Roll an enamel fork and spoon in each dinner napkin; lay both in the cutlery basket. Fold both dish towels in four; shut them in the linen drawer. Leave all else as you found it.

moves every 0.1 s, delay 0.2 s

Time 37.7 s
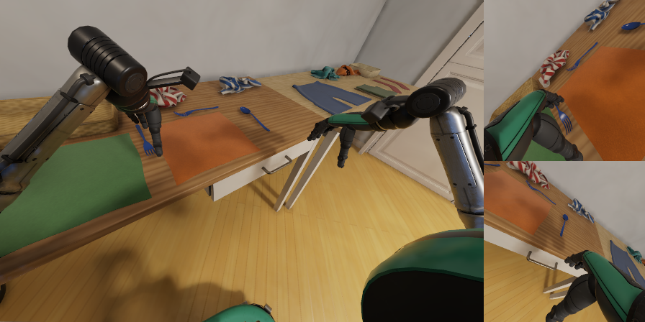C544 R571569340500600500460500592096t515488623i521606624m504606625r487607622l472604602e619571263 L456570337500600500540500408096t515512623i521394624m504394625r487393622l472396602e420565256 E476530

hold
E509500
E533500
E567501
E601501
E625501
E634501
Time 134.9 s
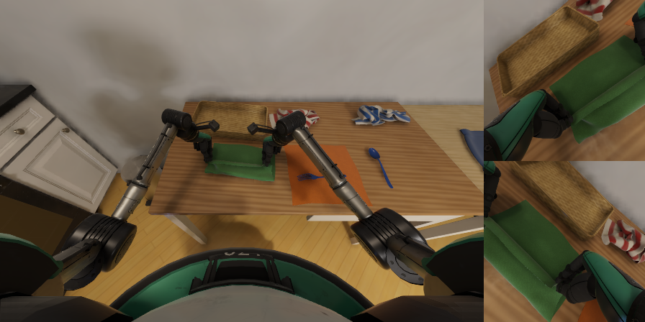C555 R527633344494592462490537592000t516537625i524548625m506547626r489543556l478542551e579595269 L469633347508592462482464409000t516454623i524451625m506457624r489457556l478458551e431597266 E500552

R502506505497502499500 L500507507498501499500
R502505503 L500505506498501499500
R501502502
hold
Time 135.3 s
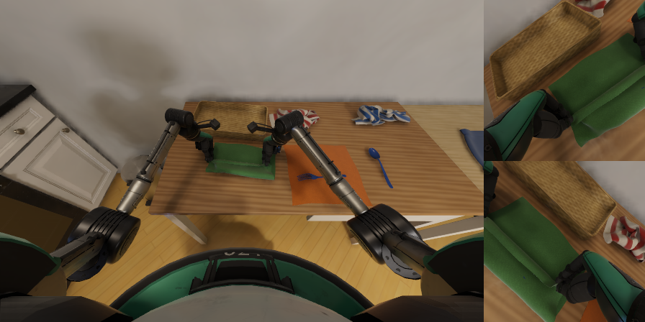C555 R528635346493591459492540591000t516537625i524548625m506547626r489543556l478542551e577595271 L469636350508591459480461410000t516454623i524451625m506457624r489457556l478458551e432596269 E500552

hold
hold
hold
hold
hold
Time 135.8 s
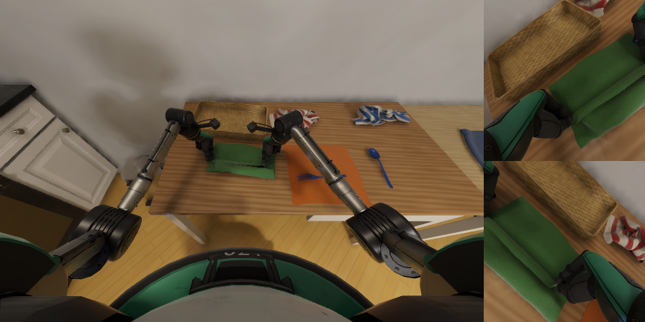C555 R528635346494591459492540591000t516537625i524548625m506547626r489543556l478542551e577595272 L469636350508591458480460410000t516454623i524451625m506457623r489457556l478458551e433595270 E500552

Rt504538479i493482490m497482488r500500501 Lt504467480i493518491m498513490r500500501
Rt502522490i498495497m499496494r500499502l500500502 Lt501485492i498504498m500500497r500502504l500500501
Rt500499498i500511500m500513499r501498506l501497505 Lt499509500i500491500m501483502r501503508l501502506
Rt499489500i500518501m500518500r501497507l501498507 Lt499520501i500484500m501477502r500502505l501502507
Rt499484501i500517500m500518501r500499507 L500500500t499523502i499484500m500476503
Rt499487502i499512500m500511501l500500504 Lt499515502i499489500m500488501r500500502l500501504
Rt500496500i499503499m500503500r500500502 Lt500505501m500497500l500500502
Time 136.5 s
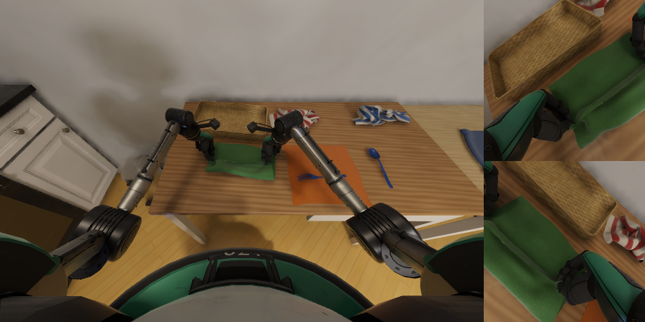C555 R528635346494591459492540591005t516538623i524557625m506558624r490540561l479539556e577595272 L469636350508591458480460410001t516460623i525444625m506444624r490460562l479460556e433595270 E500552

Ri499500500r500500501 Lr500500502l500500501
R500500500t500501500r500500501 Lt500499500r500500502
hold
hold
hold
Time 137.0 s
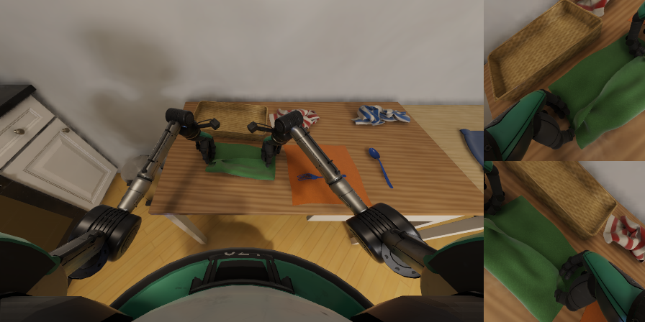C555 R528635346494591459492540591027t515526624i523568625m506568625r490540566l478539560e577595272 L469636350508591458480460410026t515474625i524433625m506433625r490460565l478461559e433595270 E500552

R501494501503500500500 L499494501503500500500
R501489502506500500500 L499489502506500500500
R500486501507500500500 L500486501508500500500
R499486499508500501500 L502487499508500500500
R498487496510500502500 L504488496510500500500
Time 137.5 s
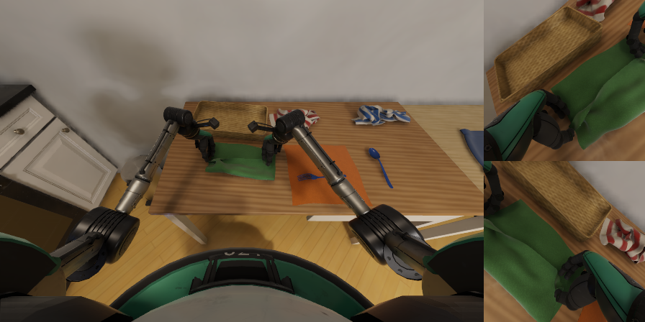C555 R528633347494593464492535593027t515526624i523568625m506568625r490540566l478539560e578595271 L469633351508593463480465408026t515474625i524433625m506433625r490460566l478461559e432595269 E500552

R496488493512499502500 L507489492512501499500
R494488489514499503500 L510488489514501498500
R494488486515499503500 L512487488514501498500
R494488485514499504500 L512487487514502498500
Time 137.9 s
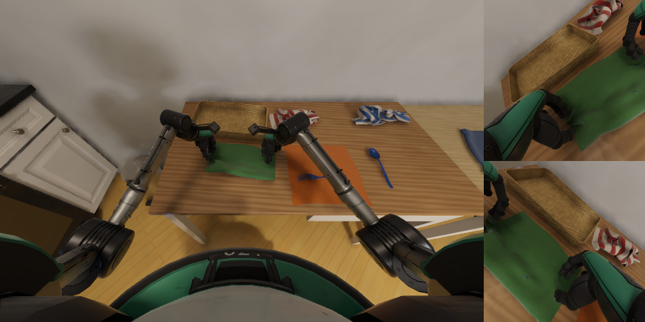C555 R527628345491597479491521597027t515526624i523568625m506568625r490540566l478539560e582596266 L471629350508597478479480404026t515474625i524433625m506433625r490460566l478461559e430598263 E500552

R494489486513498503500e514502478 L511489488513502498500
R496493492508499502500 L507494492508501499500
L503498497
hold
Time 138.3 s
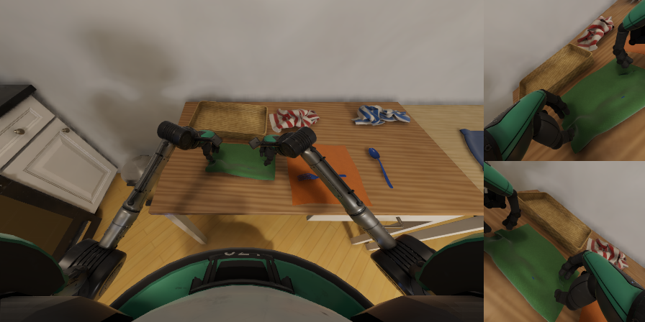C555 R524623341487599498489501599027t515526624i523568625m506568625r490540566l478539560e587598256 L476624346510599497477499403026t515474625i524433625m506433625r490460566l478461559e427601253 E500552

hold
hold
R503500503501493500500t500497500i500503500m500503500 L500500504502507500500t500502500i500497500m500497500
R505501507502487499500t500491500i500508500m500508500 L500501508503514501500t500508500i500492500m500492500
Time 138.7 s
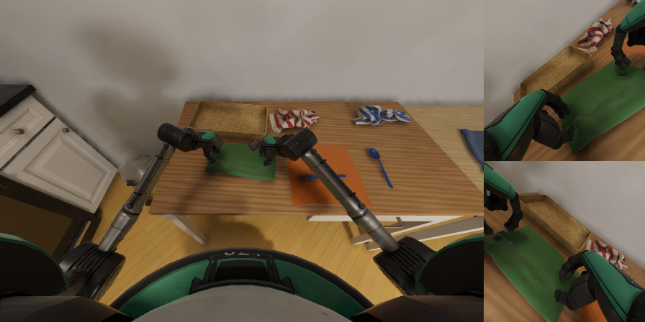C555 R524623340486599498489500599027t515526624i523568625m506568625r490540566l478539560e588598255 L476624345510599497477500403026t515474625i524433625m506433625r490460566l478461559e427601252 E500552

R506502510503484498500i500508500m500508500 L500502511503517501500t500508500i500492500m500492500
R505502511502483498500 L500503512502518501500i500494500m500494500
R504502510502483499500 L500503512502518501500
R505501509502483499500 L500502512503518502500
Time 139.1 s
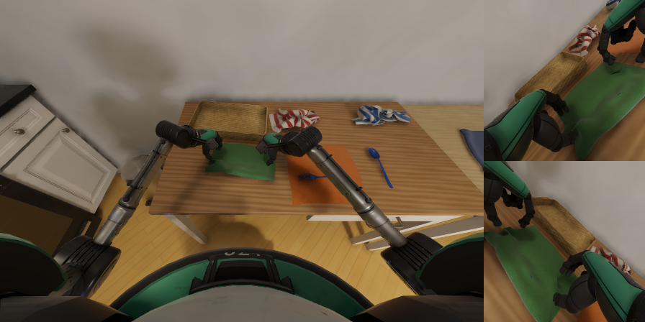C555 R526624343489599499471498596042t515518624i523575625m506575625r490540566l478539560e591596257 L476624349508600499459503409040t515481625i524425625m507425625r490460566l478461559e424600255 E500552

R506502509502483499500 L500502511503517502500
R506501510503483499500 L500502511503517501500
R505503510503484499500 L500503511503517501500
R505503510502484499500 L499502511503518501500
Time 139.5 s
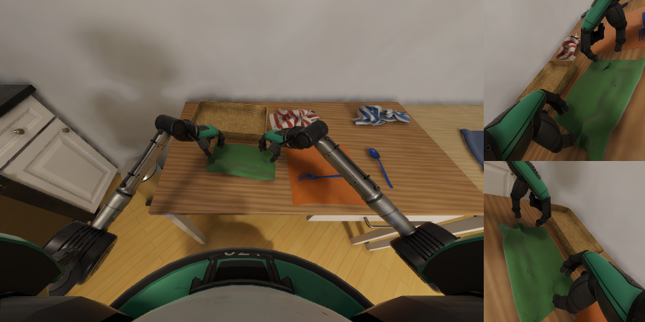C555 R528625347491600499449496586044t515517624i523576625m506576625r490540566l478539560e596592261 L476626354505600501438504422043t515482625i524424625m507424625r490460566l478461559e422596261 E500552

R505502510502483499500 L500502511503518501500
R506502510502483499500 L500502511503518501500
R506502509502484499500 L500502511503517501500
R506502509502484499500 L500501511503517502500
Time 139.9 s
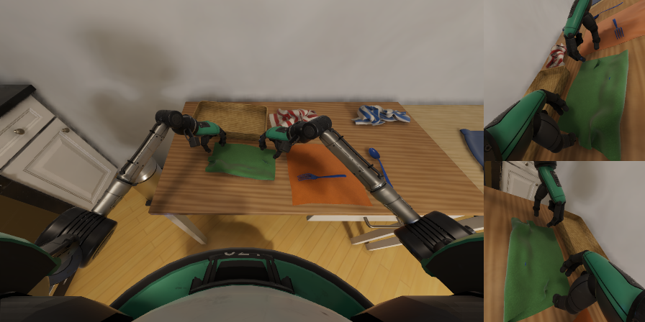C555 R530626352493600500430495571044t515517624i523576625m506576625r490540566l478539560e598589265 L476627358504600504420506441043t515482625i524424625m507424625r490460566l478461559e421593267 E500552

R506502508503483498500 L500501511503517502500
R506503508503483498500 L500501511503518501500
R506502509502483499500 L500502511502518501500
R505501509502483499500 L500502511502517502500
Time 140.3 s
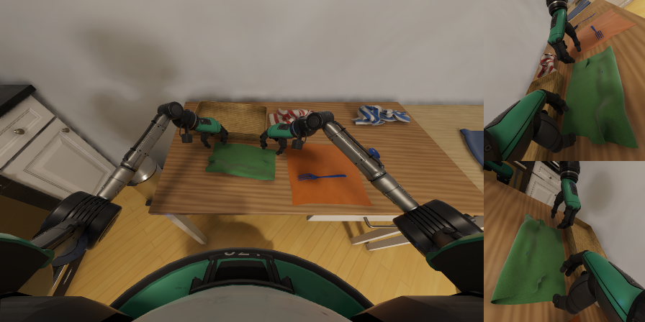C555 R533627355495600503415494552044t515517624i523576625m506576625r490540566l478539560e597586270 L476628363503600507407505462043t515482625i524424625m507424625r490460566l478461559e423589275 E500552

R505502509502483498500 L500502512503517502500
R505503509502484498500 L499502512503518502500
R505502509502484499500 L500502511503518501500
R505502508502484499500 L500503510503516501500
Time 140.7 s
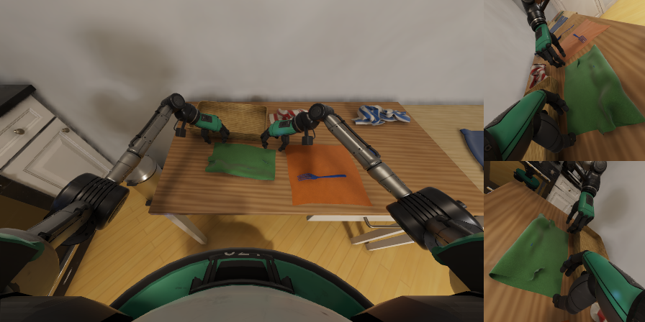C555 R535628359496600504405495530044t515517624i523576625m506576625r490540566l478539560e595583276 L476629368503599510401504487043t515482625i524424625m507424625r490460566l478461559e427583283 E500552

R504507505501490499500 L500507507502510501500
R502513502501496499500 L500511503
R501516499 L500514501
R500514499 L501514500
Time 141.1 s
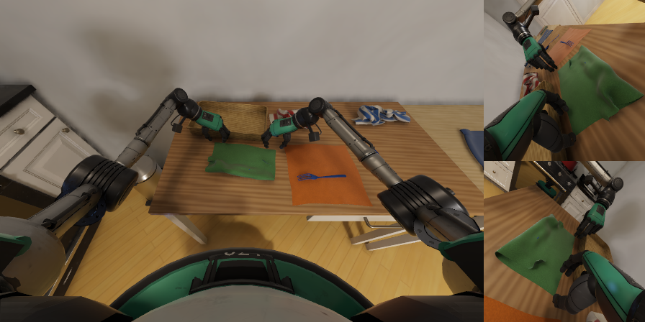C555 R537630362497600505401496513044t515517624i523576625m506576625r490540566l478539560e591581281 L476631372504599512400503506043t515482625i524424625m507424625r490460566l478461559e433577290 E500552

R500509499 L501509500
hold
hold
hold
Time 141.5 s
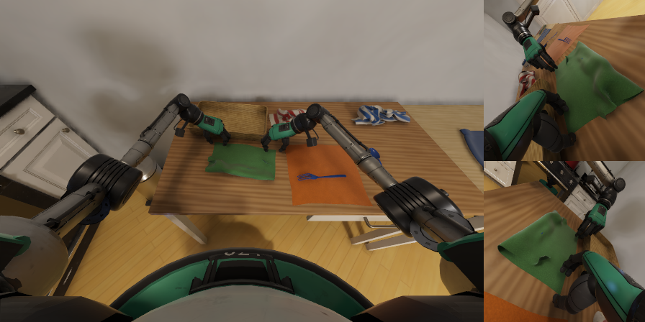C555 R537635362497600506401496512044t515517624i523576625m506576625r490540566l478539560e589582281 L476636372503599512400503506043t515482625i524424625m507424625r490460566l478461559e435577291 E500552

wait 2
R500501500 L500501499
R500503500 L500503499
R500504499 L499504498
R500504498 L499504498
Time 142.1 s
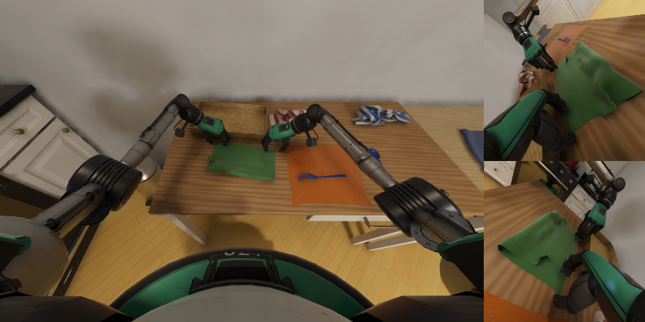C555 R537635362497600506401496513044t515517624i523576625m506576625r490540566l478539560e589582281 L476636372503599512400503506043t515482625i524424625m507424625r490460566l478461559e435578290 E500552

R500504498 L500504497
R500504499 L500503497
R500503499 L500502498
hold
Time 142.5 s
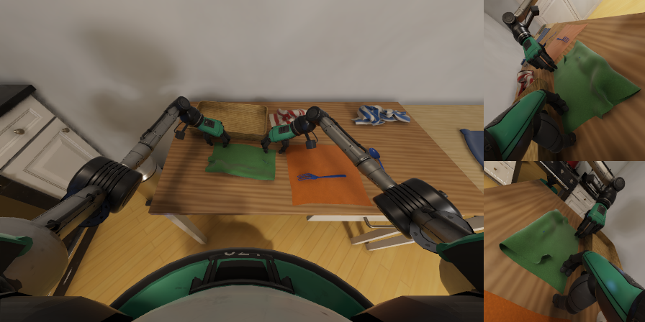C555 R537637362497600506401496513044t515517624i523576625m506576625r490540566l478539560e589583281 L476638371503599512400503506043t515482625i524424625m507424625r490460566l478461559e435578290 E500552

Lt501501500
hold
Rt501504500i500497500m500497500 Lt501495500i500503500m500503500
R497500500t500506500i500495500m500495500 L503501500i500505500m500505500
R494500501i500495500m500495500 L506501499
R492500501t500505500i500495500m500495500 L508501499t501495500i500505500m500505500
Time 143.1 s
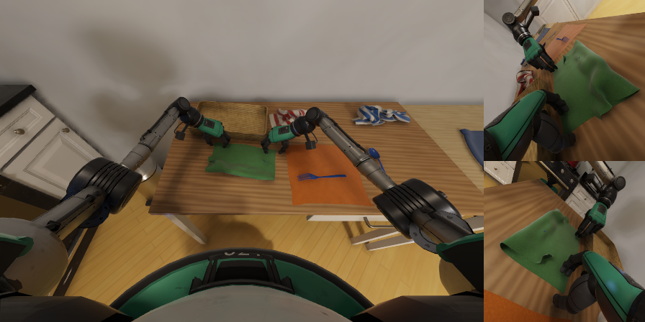C555 R537638362497600506401496513042t515518624i523575625m506575625r490540566l478539560e589583281 L476638371503599512400502506041t514481625i524425625m507425625r490460566l478461559e434579290 E500552

R492500502t500504500i500495500m500495500 L508501499t500495500i500505500m500505500
R492500502t500504500i500495500m500495500 L508501499t501495500i500505500m500505500
R493500502t500505500i500495500m500495500 L507502500t500494500i500505500m500505500
R496500501t500505500i500495500m500495500 L505502500t501494500i500505500m500505500
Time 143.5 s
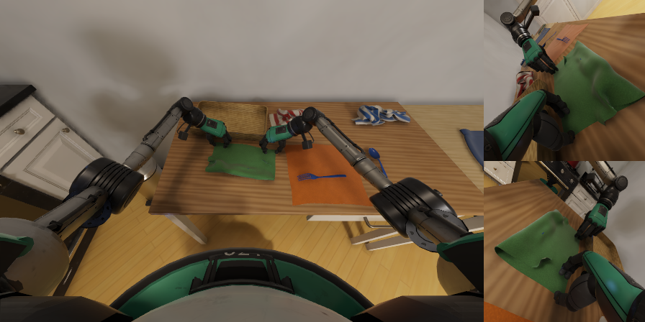C555 R534638362497600506401496513030t515524625i523568625m506568625r490540566l478539560e588583281 L479638370503599512400502506030t514477625i524432625m507432625r490460566l478461559e435579290 E500552

Rt500505500i500495500m500495500 Lt501493499i500505500m500505500
Rt500505500i500495500m500495500 Lt501493499i500505500m500505500
Rt500505500i500495500m500495500 Lt501493499i500505500m500505500
Rt500505500i500495500m500495500 Li500505500m500505500
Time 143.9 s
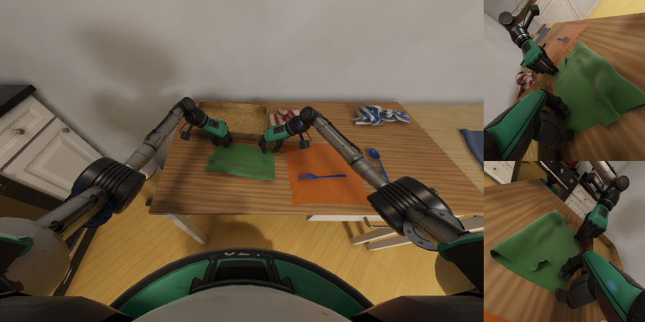C555 R532638362497600506401496513018t515529625i523562626m506562625r490540566l478539560e587583282 L480638371503599512400502506020t515473625i524438625m506438625r490460566l478461559e436579290 E500552

Rt500506500i500494500m500495500 Lt500496500i500505500m500505500
Rt500506500i500494500m500495500 Lt500497500i500506500m500505500
R500501500t500506500i500494500m500495500 Lt500496500i500506500m500505500
Rt500506500i500493499m500494500 Lt500496500i500507499m500505500
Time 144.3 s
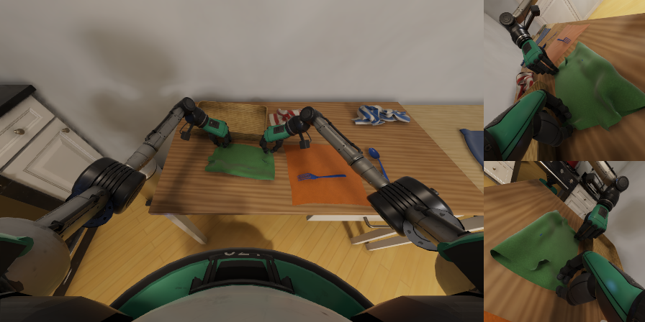C555 R532637362497600506401496513007t515535625i524556626m506556626r490540566l478539560e587583282 L480638371504599512400503506008t515466624i524443626m507444625r490460566l478461559e436579290 E500552

Rt500506500i500493499m500494500 Lt500496500i500507499m500506500
Rt500507500m500494500 Lt500495500i500506499m500506500
Rt500507499 Lt500494500
Rt501510496i499496498m499495497 Lt500495500
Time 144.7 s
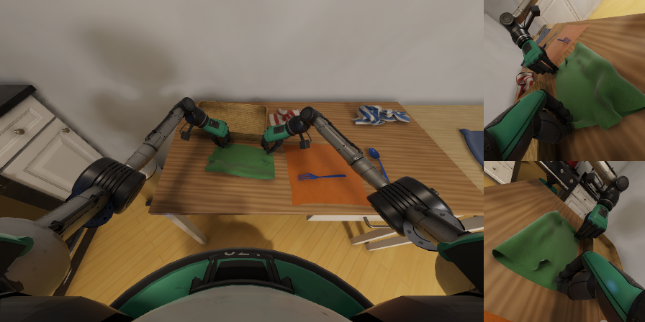C555 R532638362497600506401496513000t514540625i524549625m506550626r490540566l478539560e587583282 L480638371504599512400503506000t515464625i524449626m507449626r490460566l478461559e436579290 E500552

R500499500t503526490i496490496m498488493r500500498l501500498 L499500500t501483494i497508497m498510495r500500499l501500499
R499496500t505537483i494485493m497483489r500500497 L499497499t503470487i494514494m497516491r500500497l501500497
R499493500t505540480i494485492m497482488l501500497 L500495499t505462480i493518491m497520487
R500491499t505539480i494484492m496482489r500500497l501500497 L500493499i492516492r500500497
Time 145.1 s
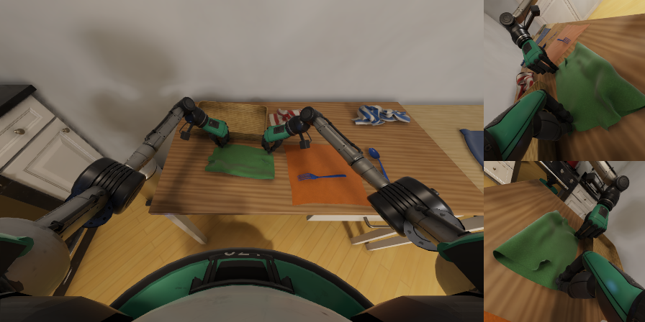C555 R532637362497600506401496513000t514542625i523546624m507548626r490540565l479539559e587583282 L480637370503599512400503506000t515462625i525452625m506451626r490460565l479461559e436579290 E500552

R500490498r500500497 L500491499i493513493m497517489r500500497l500500498
R500491498r500500497l500500498 L500491498l501500498
R499491498t500498500i500503501m500502500r500501498l500501499 L500492498i494514493r500500497l501499498
R500492499r500501501l500500501 L500492499r500499497l500499498
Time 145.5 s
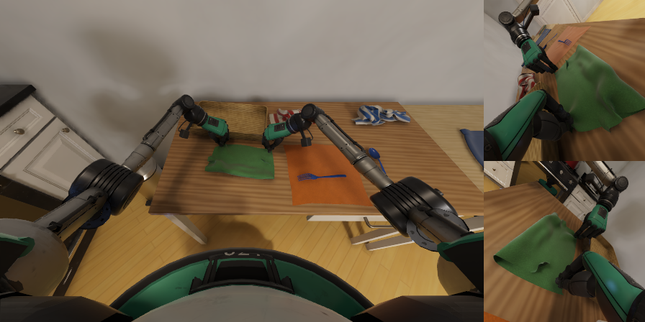C555 R532634362497600506401496513000t515545625i524547625m506548626r490540561l479539555e588583282 L480634370503599512400503506000t514460624i524455624m506453626r490460561l479461556e435580289 E500552

R500494499m500502499r500500503l500500503 L500494500l500500498
R501497500r500500504 Lr500499497l500500498
Rt501506498i499498499m500497498r500500503l500500503 L500499500l500499498
Rt501513495i498494498m499494497r500500501l500500501
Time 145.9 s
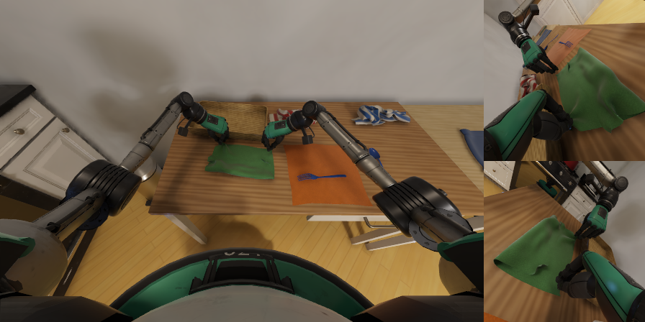C555 R532631361497600506401496513000t515542625i524550626m506551626r490540562l479539557e589582281 L480632369503599512400503506000t514459624i523456623m506453626r490459558l479460553e434580289 E500552

Rt502515494i498493497m499493496r500500498l500500499 Lr499499499l500499499
Rt502516494i497493497m499492496l500500498 Ll500499499
Rt502515494i497493497r500500497l501500498 Lr500498499
Rt502519492i497491496m499491495r500501498l501501498
Rt502517492i498491496r500501498l500501498
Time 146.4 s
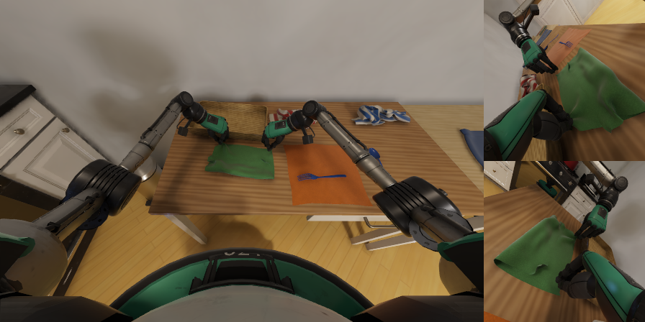C555 R532631361497600506401496513000t515545624i524550625m506550625r490540563l478540557e589582281 L480632369503599512400503506000t514459624i523456623m506453626r490458556l478458551e434580289 E500552

Rt502518492
Rt503522489i496489495m501489494r499501498l500500499
R499500500499499500500t503517492i497493496m501492495r499500499
R498501502499497499500t502498498i499506500m502506499r500500502l500500501
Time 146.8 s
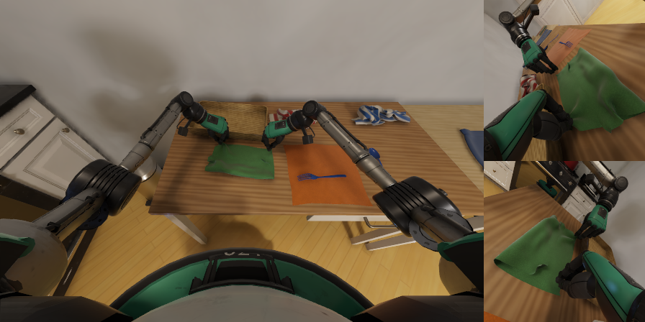C555 R532631361497600506401496513000t514546623i524549625m504549625r490541560l478540555e589582281 L480632369503599512400503506000t514459624i523456623m506453626r490457556l478458551e434580289 E500552

R497502503498496499500t501476502i501521501m504525503r500500504l500500503
R497503504498495499500t501473502i500523500m500526502r500500504
R497503504498495499500t499472503i500518500m501522502r500500503
R497503504499495498500i499510499r500500502l500500502
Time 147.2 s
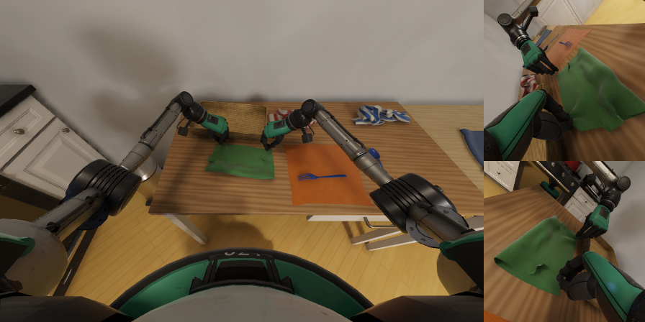C555 R532632362498600504400497509000t516545622i524557626m505555624r490541561l478540556e587581283 L480632369503599512400503506000t514459624i523456623m506453626r490457556l478458551e434580289 E500552

R498503503
R500504501500498499500r500499501
R500506500r500499501l501499501
R500506499m500500499
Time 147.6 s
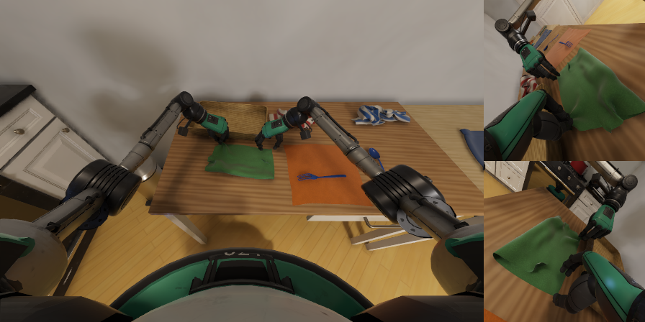C555 R531633363499600502400499503044t515518625i523576625m506577626r490541565l478540558e583580287 L480632369503599512400503506000t514459624i523456623m506453626r490457556l478458551e434580289 E500552

R500506499
R501506500
R500507500
R500507500
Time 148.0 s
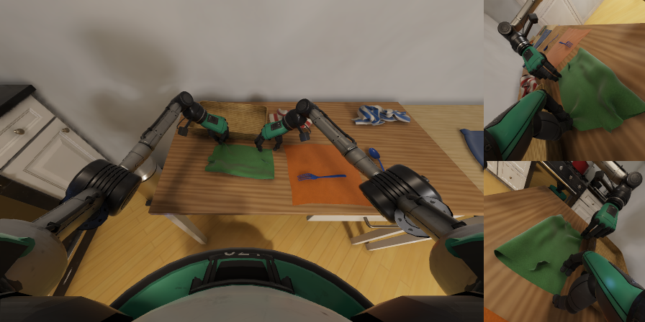C555 R531636363499600502400499502045t515517625i523577625m506577625r490540566l479539559e582580287 L480632369503599512400503506000t514459624i523456623m506453626r490457556l478458551e434580289 E500552

R500505500
hold
hold
Rt500499499
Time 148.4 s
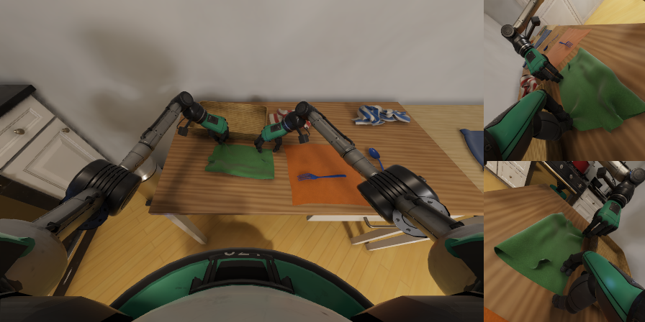C555 R531638363500600502400500502045t515517625i523577625m506577625r490540566l479539559e581580287 L480632370503599512400503506000t514459624i523456623m506453626r490457556l478458551e434580289 E500552

hold
R499502499t500505499i500496500m500496500
R498502499t500505500
R497501500m500496500
R497501500t500504500i500496500m500496500
R496501500t500504500i500496500m500496500
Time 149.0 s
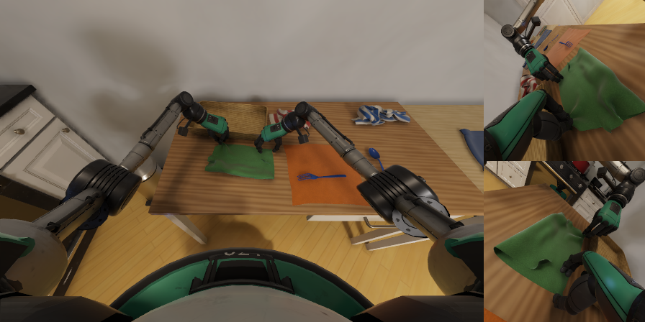C555 R531638363499600503400499502041t515519624i523575625m506574625r490540566l479539559e581580287 L480632370503599512400503506000t514459624i523456623m506453626r490457556l478458551e434580289 E500552

R496501500t500504500m500496500
R495501500t500504500i500496500m500496500
R495501500t500504500m500496500
R496501499t500505500i500497500m500496500
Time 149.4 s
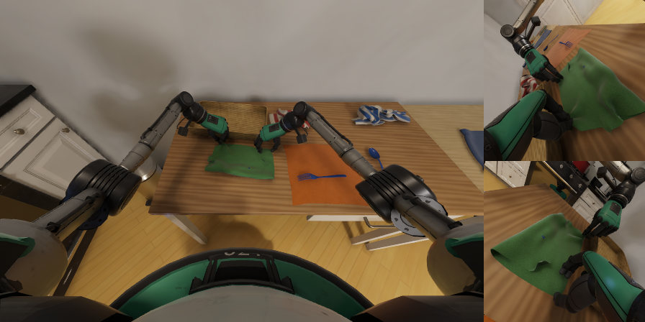C555 R529638364500600502400500502034t515521624i523570625m506569625r490540566l479539559e581580287 L480632370503599512400503506000t514459624i523456623m506453626r490457556l478458551e434580289 E500552

Rt500505500i500497500m500496500
Rt500505500i500497500m500496500
Rt500505500i500497500m500496500
Rt500506500i500497501m500496501
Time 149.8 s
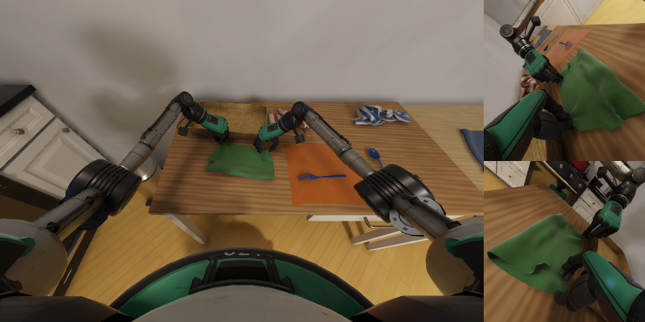C555 R528638363500600503400500502027t515524624i523566625m506565625r490540566l479539559e580580288 L480632370503599512400503506000t514459624i523456623m506453626r490457556l478458551e434580289 E500552

Rt500506500i500497501m500496501
Rt500507500i500496500m500495500
Rt500506500i500494500m500494500
Rt500506500i500494500m500494500
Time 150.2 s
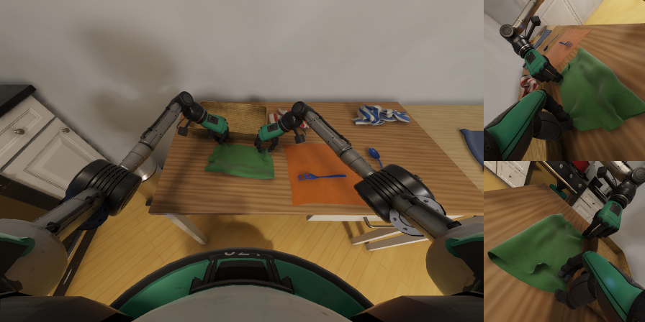C555 R528638364500600503400500502018t515528625i523563626m506560626r490540566l479539559e580580288 L480632370503599512400503506000t514459624i523456623m506453626r490457556l478458551e434580289 E500552

Rt500507500i500494500m500494500
Rt500508499i500493499m500494499
Rt500507499i500493499m500494499
Rt500508499i500494499
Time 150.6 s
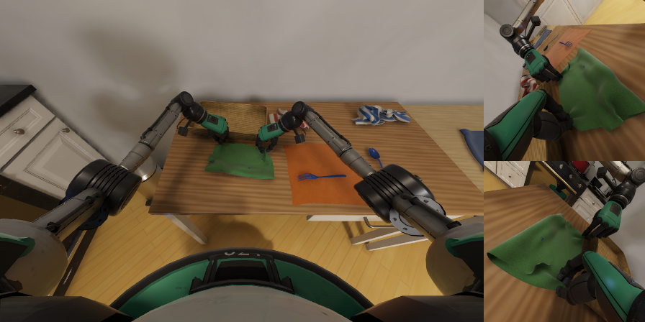C555 R528638364500600503400499502005t515534625i523556626m506553626r490540566l479539559e580580288 L480632370503599512400503506000t514459624i523456623m506453626r490457556l478458551e434580289 E500552

R500500499i500495500
R500498499t500508499i500496499
R500496499t502517494i498494498m499492496r500500499l500500499
R500493498t503530487i496488495m498485492r500500497l500500497
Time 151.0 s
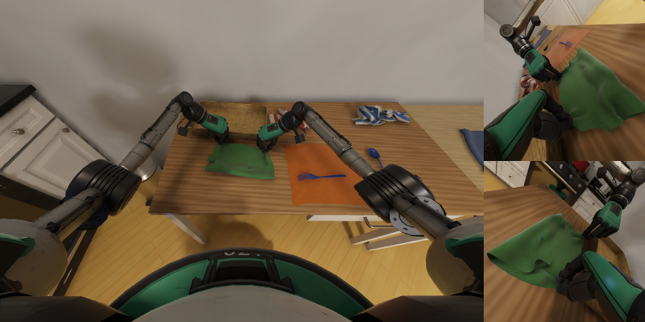C555 R528638363500600503400500502000t515537626i524550626m506550626r490540566l479539559e580580288 L480632370503599512400503506000t514459624i523456623m506453626r490457556l478458551e434580289 E500552

R500492498t505540479i494484492m497480488
R500492498r500500497
R500493499r500500497l501501498
R500492499l501501498
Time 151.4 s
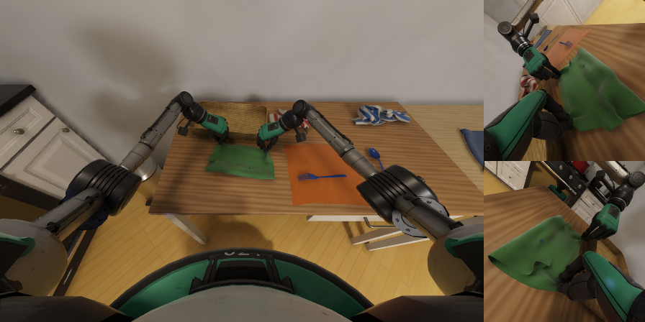C555 R528635363500600502400500502000t515539625i524547625m507549626r490540563l479539557e581580287 L480632369503599512400503506000t514459624i523456623m506453626r490457556l478458551e434580289 E500552

R500492499r500500497l501501498
R500492499l500500498
R500494499r500501497l500500498
Rl500500498
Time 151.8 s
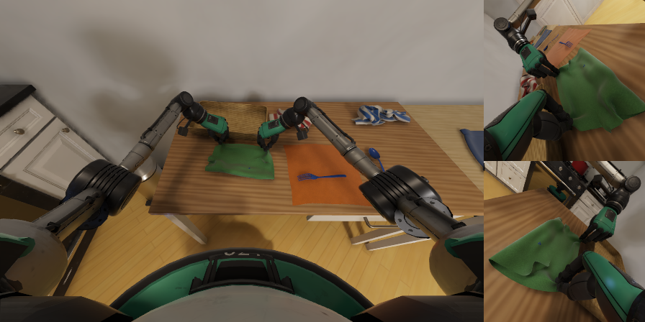C555 R528632362500600502400499502000t515539625i524547625m507549626r490540560l479540555e583580287 L480632369503599512400503506000t514459624i523456623m506453626r490457556l478458551e434580289 E500552

R500499500r500501498l500501498
hold
Rr499501499l500501499
R500497498 L500498498
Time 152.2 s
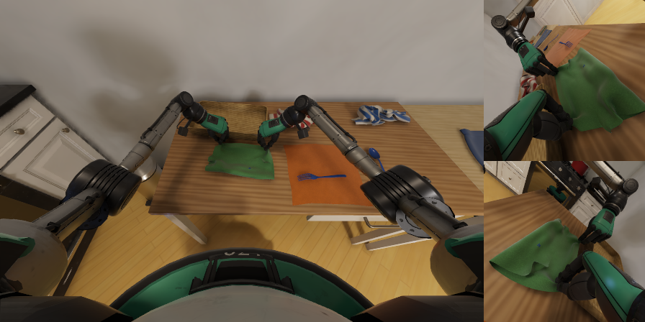C555 R528631362500600502400499502000t515539625i524547625m507549626r490541557l478541552e583580287 L480632369503599512400503506000t514459624i523456623m506453626r490457556l478458551e434580289 E500552

R500493494r500501499 L500494494
R500490490r500502499 L499491491
R500489488 L499490489
R500489488e512499494 L499490489
R500489489 L499490489
